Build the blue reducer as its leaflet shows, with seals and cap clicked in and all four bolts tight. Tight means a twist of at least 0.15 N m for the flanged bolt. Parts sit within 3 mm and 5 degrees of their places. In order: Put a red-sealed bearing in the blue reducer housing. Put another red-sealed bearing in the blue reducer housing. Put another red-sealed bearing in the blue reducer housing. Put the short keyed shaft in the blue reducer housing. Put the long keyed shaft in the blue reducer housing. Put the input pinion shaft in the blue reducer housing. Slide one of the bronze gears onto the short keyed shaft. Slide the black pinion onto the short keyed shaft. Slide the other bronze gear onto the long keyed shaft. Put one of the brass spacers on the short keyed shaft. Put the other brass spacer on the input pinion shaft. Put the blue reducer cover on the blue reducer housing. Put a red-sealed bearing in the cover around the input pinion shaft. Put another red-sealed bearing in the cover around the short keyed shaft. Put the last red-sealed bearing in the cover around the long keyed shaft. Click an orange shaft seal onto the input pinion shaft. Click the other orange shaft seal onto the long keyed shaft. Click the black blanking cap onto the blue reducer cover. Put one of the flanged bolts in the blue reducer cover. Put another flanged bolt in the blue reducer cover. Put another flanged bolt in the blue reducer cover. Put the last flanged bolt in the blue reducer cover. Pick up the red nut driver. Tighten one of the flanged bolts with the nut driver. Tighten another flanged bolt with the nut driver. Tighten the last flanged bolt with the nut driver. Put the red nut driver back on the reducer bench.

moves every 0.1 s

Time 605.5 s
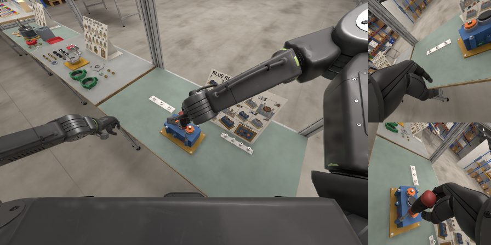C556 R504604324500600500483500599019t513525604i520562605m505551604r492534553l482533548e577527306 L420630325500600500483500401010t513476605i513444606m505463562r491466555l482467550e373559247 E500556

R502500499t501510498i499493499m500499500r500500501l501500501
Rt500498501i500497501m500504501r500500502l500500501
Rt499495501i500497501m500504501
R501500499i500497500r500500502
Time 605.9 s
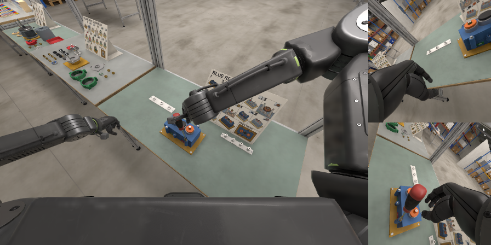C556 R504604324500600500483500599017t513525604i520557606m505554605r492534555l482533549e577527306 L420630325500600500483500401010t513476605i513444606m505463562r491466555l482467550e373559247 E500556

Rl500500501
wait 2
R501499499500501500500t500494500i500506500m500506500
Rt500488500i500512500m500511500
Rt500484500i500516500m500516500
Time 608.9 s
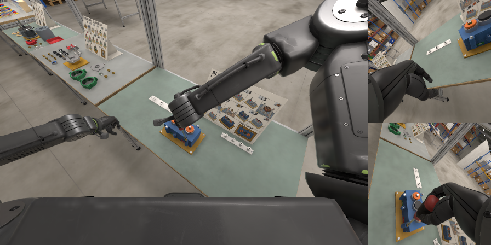C556 R495604322500600500483500599029t512517605i520559606m505558606r492534556l482533550e565523308 L421630325500600500483500401010t513476605i513444606m505463562r491466555l482467550e373559247 E500556

Rt500501500i500499500m500499500
Rt501506498i499498499m500498498r500500499l500500499
Rt501510498i499497499m500497498r500500497l501500498
R501500499i499496499
Rt501510498i499494499m500495499r500500498l501500498
Rr500500498l500500498
Rr500500498l500500498
Rr500500498l500500498
hold
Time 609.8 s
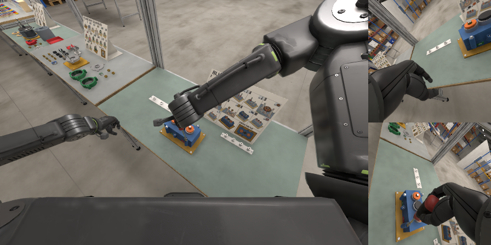C556 R495604322500600500483500599028t513518604i520559605m506558605r492534551l482533546e565523308 L421630325500600500483500401010t513476605i513444606m505463562r491466555l482467550e373559247 E500556

R503499499t501515497i499492498m499493498r500500498l500501498
R507499500t502522494i499489497m499489496
R510499500t502523493i499488497r500501498
R512499501t502523493m500489496l500501499
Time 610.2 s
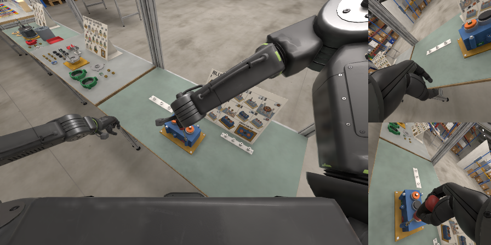C556 R497604323500600500483500599026t513519604i520558605m505558605r492534549l482534544e567523307 L421630325500600500483500401010t513476605i513444606m505463562r491466555l482467550e373559247 E500556

R512499501
R512499501r499501499l500501499e509496497
R513499501
R513499500
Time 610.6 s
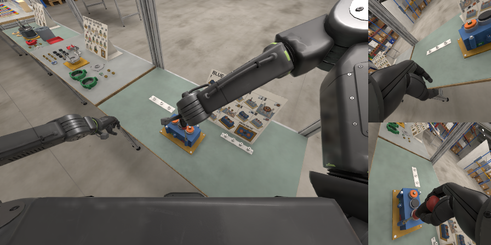C556 R501604323500600500483500599026t513519604i520558605m505558605r491535548l482535543e570522307 L420630325500600500483500401010t513476605i513444606m505463562r491466555l482467550e373559247 E500556

R512499501
R512499501
R511499501
hold
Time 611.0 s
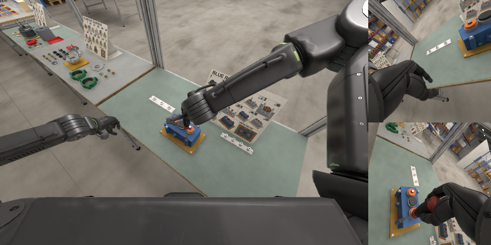C556 R504604324500600500483500599026t513519604i520558605m505558605r491535548l482535543e574522305 L420630325500600500483500401010t513476605i513444606m505463562r491466555l482467550e373559247 E500556

Rt501512498i499494499m500494498
R502499499500501499500t499500500i500499500m500499500
Rt500499500i500501500m500501500
R501499499500500500500t500499500i500502500m500502500
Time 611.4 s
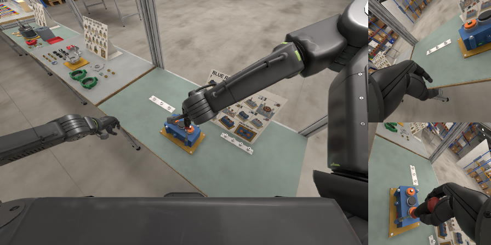C556 R504604324501600500484500599030t512517605i521559606m505559606r491535548l482535543e574522305 L420630325500600500483500401010t513476605i513444606m505463562r491466555l482467550e373559247 E500556

Rt500499500i500503500m500502500
Rt500502500i499499500m500496500r501498508l501498507
R501500498t501507499i499496499m500496499
Rt501516497i499492498m500492497r500500504l500499504
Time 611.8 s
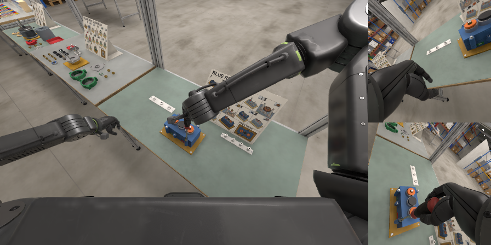C556 R504604324500600500483500599028t513518605i520559605m505558606r492533555l482533549e574522305 L420630325500600500483500401010t513476605i513444606m505463562r491466555l482467550e373559247 E500556

Rt502523493i499489497m500490495r500500498l500500498
Rt502524493m500489496l500500498
Ri498489497r500500498l501500498
Rr500500498l501500498
Rr500500498
Rr500500498l500500498
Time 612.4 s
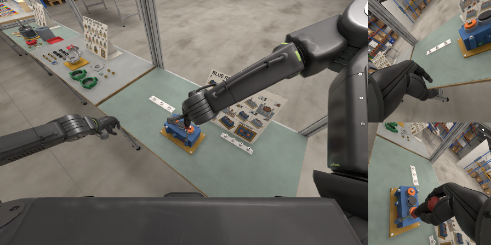C556 R504604324500600500483500599026t513519604i520558605m506558605r492533550l483533545e574522305 L420630325500600500483500401010t513476605i513444606m505463562r491466555l482467550e373559247 E500556

hold
Rm499489496r500501498l500500498
R501500499500499500500t501512497i500494499m499494498r500500499l500500499
R501500499500497500500t500499500i500499500m501500500r500500501l500500501
R502500499500495500500i500501500m501501500
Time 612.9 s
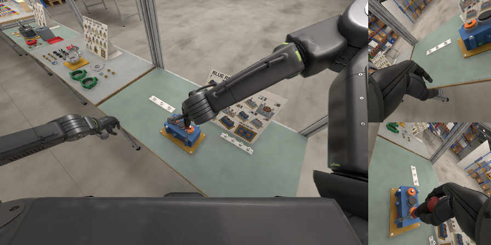C556 R504604324500600500481500598029t513517605i520559605m506559605r492534549l482533545e575522305 L420630325500600500483500401010t513476605i513444606m505463562r491466555l482467550e373559247 E500556

R502500499500494500500t500499500i499502500m500502500
R501500499500483500500t500499500i500503500m500502500
R501500499500464500500t500498500i500503500m500503500e525498490
R501499499500446500500t500497500i500503500m500503500
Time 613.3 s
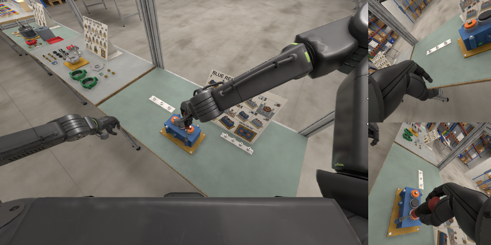C556 R504604324501600499458501591034t513516605i520562605m506562605r492534550l482533545e579522304 L421630325500600500483500401010t513476605i513444606m505463562r491466555l482467550e373559247 E500556

R503499498499436500500i500501500m500503500r500500502l500500501e529491483
R502498498500438501500i500501500l500500502
R501498499500449502500l500500503e493473488
R500497501501461503500r500500502e488478493
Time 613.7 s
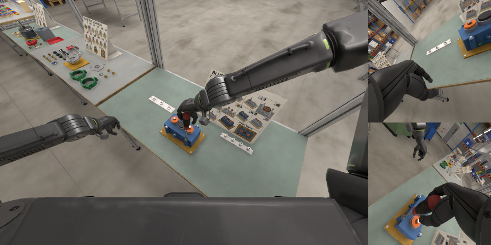C556 R504604323502600499411503546037t513514605i520564605m506564605r492534552l482533548e583517299 L420630325500600500483500401010t513476605i513444606m505463562r491466555l482467550e372559247 E500556

R499497502501469502500
R498497502501471502500r500500502l500500501e525539507
R500499500500462501500l500500501
R503500499499449501500r500500502l500500501
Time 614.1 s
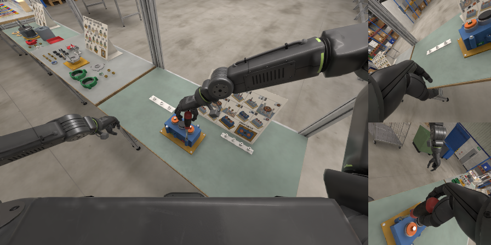C556 R504604324502600501402502517037t513514605i520564605m506564605r492534554l482533549e589524301 L421630325500600500483500401010t513476605i513444606m505463562r491466555l482467550e373559247 E500556

R504499498499437501500l500500501
R502499497499431502500
R500498497499429502500e467537522
R499499497498430501500m499500500e454517522
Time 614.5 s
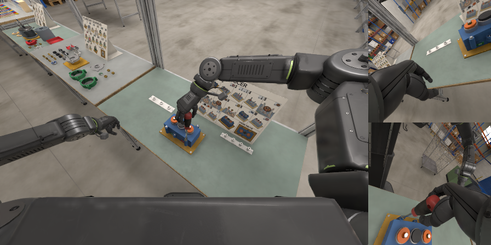C556 R504604324501600501420501440037t513514605i520564605m506564605r492534555l482533550e587544306 L420630325500600500483500401010t513476605i513444606m505463562r491466555l482467550e372558247 E500556

R499499498499445501500
R499499498499466500500e471507511
Rt500502500i500499500m500498500e487512505
R502500498500494499500t500505500i500495500m500495500
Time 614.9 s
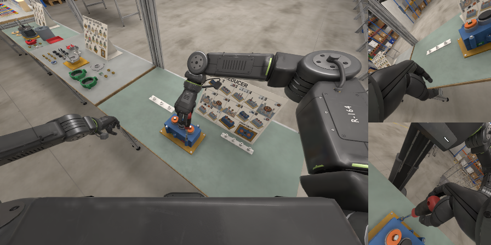C556 R504603324500600500449500414037t513514605i520564605m505564605r492534555l482533550e578547310 L421630325500600500483500401010t513476605i513444606m505463562r491466555l482467550e373558246 E500556

R502500499501496500500t500505500m500495500
R502500499501495500500t500505500i500495500m500494500
Rt499500500i500499500m500497500e494496502
R500500499500514500500t500509498i500496499m500496498r499500499
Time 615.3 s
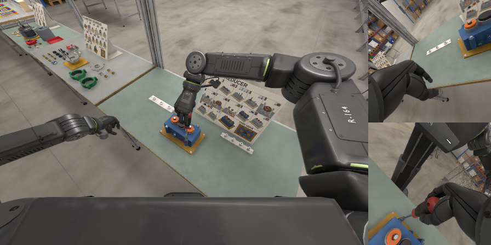C556 R504603324500600500453500412030t513517605i520560605m505558606r492534555l482533550e576548311 L420629325500600500483500401010t513476605i513444606m505463562r491466555l482467550e373558247 E500556

R501500499500539500500t501520495i499492498m500493497r500500498l500500498
R502500499500559500500t502521494i499491498m500492497r500500497l501500498e543488482
R503499499501569500500t503522493i498490497m500491496
R503499498501571501500t503524492i498488497m500489496r500500498l501500498e534466478
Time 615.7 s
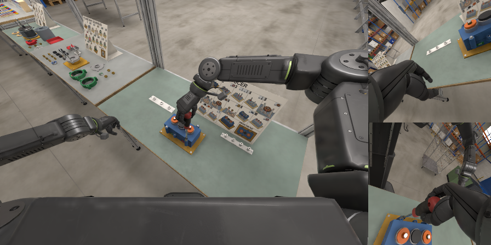C556 R504604324502600501415502447026t512520604i520559605m505558605r492534553l482533548e587545306 L421630325500600500483500401010t513476605i513444606m505463562r491466555l482467550e373559247 E500556

R501499499501569501500t503524492i498487497r500500498
R500499498500563502500r500500498l500500498
R500499498500554502500r500500498l500500498
R501499496500547502500e489460491
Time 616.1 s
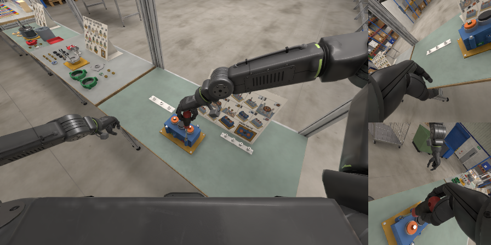C556 R504604325502600500403502524026t512521604i520560605m505558605r492533550l482533545e590528301 L420630325500600500483500401010t513476605i513444606m505463562r491466555l482467550e373559247 E500556

R501499496500544501500r500500498l500500498e499493498
R501500497500552501500
R501499500501563501500
R501499501503571501500t503524492i498486496r499501499l500501499e473517520
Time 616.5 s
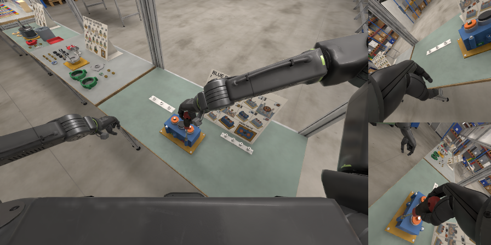C556 R504604324502600498433503575026t512521604i520560605m505558605r492533549l482533544e589528301 L420630325500600500483500401010t513476605i513444606m505463562r491466555l482467550e372559247 E500556

R500498501503570501500e455500520
R499498500503551501500
R499499499502529500500e472491508
R501499499t504524492r500501499l500501500
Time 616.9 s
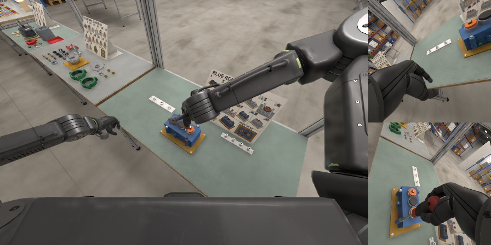C556 R504604324500600499481501598025t512521604i521559605m505558605r491534548l482534543e579528306 L421630325500600500483500401010t513476605i513444606m505463562r491466555l482467550e373559247 E500556

Rt504520494i498488497m500490497
R503499499501501500500t503516495i498490497m500493497r500501499
Rr500501499
hold
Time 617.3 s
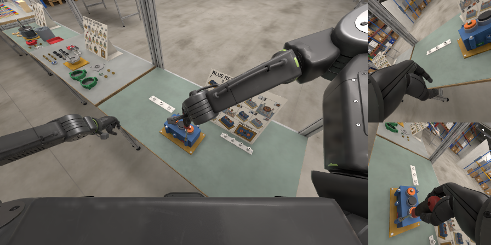C556 R504604324500600500483500599026t514520604i521560605m505557605r491536547l482535543e577527306 L420630325500600500483500401010t513476605i513444606m505463562r491466555l482467550e372559247 E500556

Ri498490498r500501500
R501499499500499500500t501508498i499495499m500496499
R501499499500497500500t500500501i500499500m500499500r500499500
R502499499500495500500t500499500i500501500m500501500r500499500
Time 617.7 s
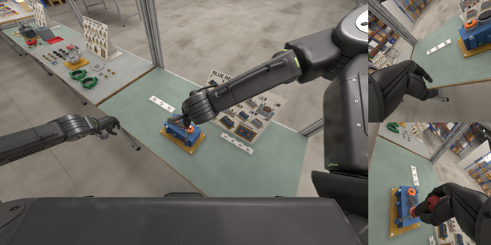C556 R504604324500600500481500598028t513518604i521560605m505558605r492535547l482535543e577527306 L420630325500600500483500401010t513476605i513444606m505463562r491466555l482467550e373559247 E500556

R502499499500494500500t500499500i500502500m500502500
R501500499500484500500t500499500i500502500m500503500
R501500499500464500500t500498500i500503500m500503500e526499489
R501500498500446500500t500497500m500503500
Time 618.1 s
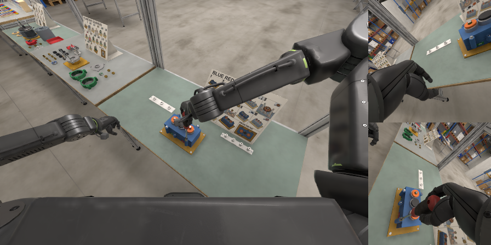C556 R504604324501600499458501591033t513516604i521563605m505561605r492535547l482535543e581527305 L421630325500600500483500401010t513476605i513444606m505463562r491466555l482467550e373559247 E500556

R502500498499435500500i500501500m500503500r500500501l500499502e528486481
R502499498499436501500r500499503l500499503
R501497500500445502500t499499500i499500500r500499506l501498504
R499496502501455503500l501499503e502494496
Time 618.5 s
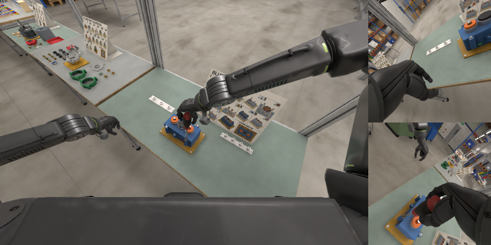C556 R504604323503600499410503544037t513515604i520564605m505564605r492534552l482533547e586521300 L420629325500600500483500401010t513476605i513444606m505463562r491466555l482467550e372559247 E500556

R499496503501459503500m501500500l500500502e515526503
R499498501500455502500r500500502l500500501e522555510
R502499499499446502500r500500502l500500501
R503499498499438502500l500500501e498559517
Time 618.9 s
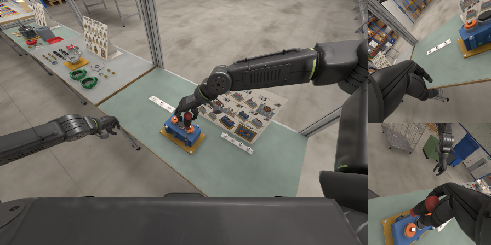C556 R504604324503600500400503502037t513514604i520564605m506564605r492534554l482533548e592533302 L420630325500600500483500401010t513476605i513444606m505463562r491466555l482467550e373559247 E500556

R502499498499433502500r500500501l500500501
R499498497499430502500r500500501
R498498497499430501500e454518522
R499499497499445501500
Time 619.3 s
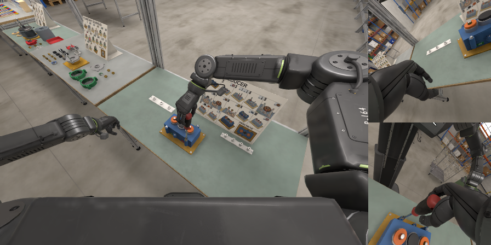C556 R504604324500600501433501426037t513514604i520564605m506564605r492534555l482533549e584546308 L420630325500600500483500401010t513476605i513444606m505463562r491466555l482467550e373559247 E500556

R500499498499466501500l501500501e474507510
Rt500502500i500498500m500498500e488513505
R502500499500494499500t500505500i500495500m500495500
R502499499501496499500i500495500
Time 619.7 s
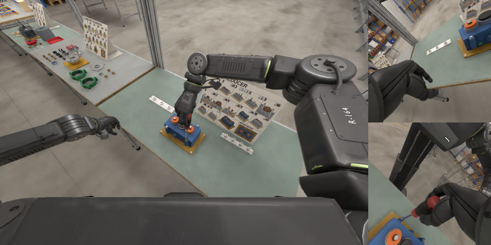C556 R504604324500600500450500413031t513517604i520561605m506561605r492534556l482533550e578549310 L421630325500600500483500401010t513476605i513444606m505463562r491466555l482467550e373559247 E500556

R501499499501495499500t500504500i500495500m500495500e493498502
Rt500504500i500495500m500495500
R500500499500514500500t500502500i500499500m500499500
R501500499500539500500t501512497i499495498m499496498r500500498l500500499e529492489
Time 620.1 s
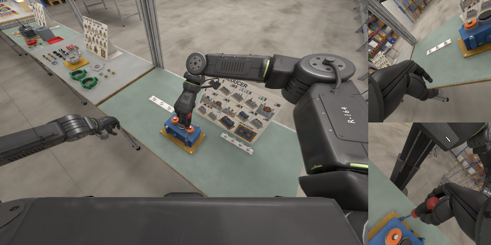C556 R504604324501600500446501416027t512519605i520558606m506557605r492534556l482533550e577549311 L421630325500600500483500401010t513476605i513444606m505463562r491466555l482467550e373559247 E500556

R503500499500559500500t502522493i499490497m499492496l500500498
R504500498501569500500t503526491i499487496m499489495r500500497e544477478
R502499498501571501500t503524492l500500498e535468478
R501499498501569502500t503524492i498486496m500488496r500500498l500500498
